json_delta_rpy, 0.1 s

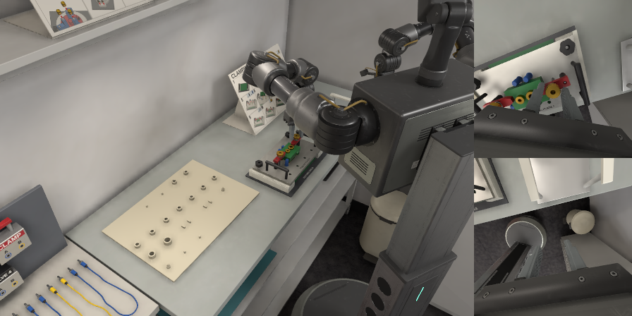R 428 -252 201, 0 0 -100, 50 -87 0, 44. L 510 64 114, 0 0 -100, -6 -100 0, 33. Base. Camera -552 832 1043, 70 -33 -63, -43 -90 0

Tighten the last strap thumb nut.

{"left": {"position": {"x": -0.4, "y": 0.5, "z": -0.1}, "rotation": {"roll": 0.0, "pitch": 0.0, "yaw": 12.0}}}
